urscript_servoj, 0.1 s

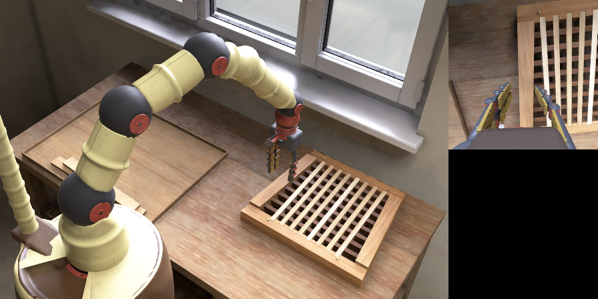R joints 14 35 32 72 0 40 -8, 670 -162 96, 0 0 -100, -10 -99 0, 57. Torso joints 259. Base. Camera -485 -761 1388, 59 43 -68, 58 -81 0
servoj([0.2490, 0.6140, 0.5564, 1.2567, -0.0008, 0.7067, -0.1451])
rq_move(145)
set_torso([0.259])
set_base([0.000, 0.000, 0.0000])

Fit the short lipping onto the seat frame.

servoj([0.2121, 0.5443, 0.5851, 1.3296, -0.0002, 0.6759, -0.1960])
set_base([0.000, 0.000, -0.0002])
